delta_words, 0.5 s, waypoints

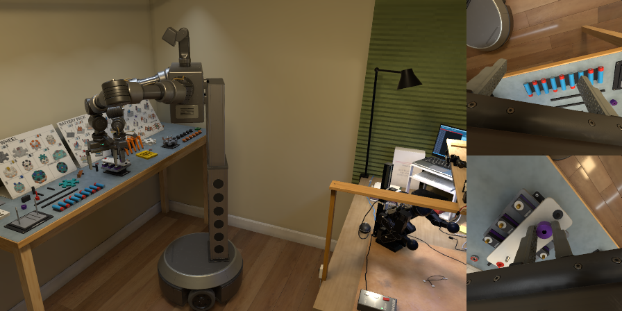R -635 806 2017, 0 100 0, 55 0 -84, 24. L -621 697 1677, 0 100 0, -79 0 -61, 110. Base. Camera 900, 0 36 93, 100 0 0

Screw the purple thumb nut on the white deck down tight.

R right 0 ccw 18 open 15 L right 0 B500500500
